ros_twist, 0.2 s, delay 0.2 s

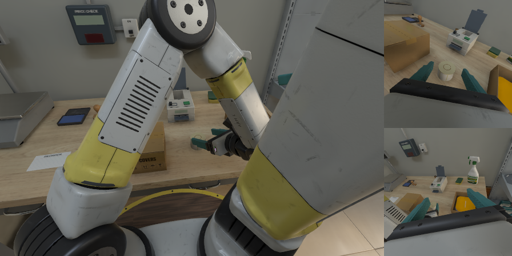R 346 -354 342, 83 34 -45, 39 -92 2, 110. L 443 -139 76, 79 41 -45, 45 -89 0, 84. Camera -52 -15 514, 78 -12 -62, -15 -99 0

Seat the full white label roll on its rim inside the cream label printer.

right_twist: {linear: {x: 0.000, y: 0.000, z: 0.000}, angular: {x: 0.00, y: 0.00, z: 0.00}}
right_gripper: {position: 0.110}
left_twist: {linear: {x: 0.025, y: 0.013, z: -0.091}, angular: {x: 0.00, y: 0.00, z: 0.00}}
left_gripper: {position: 0.084}
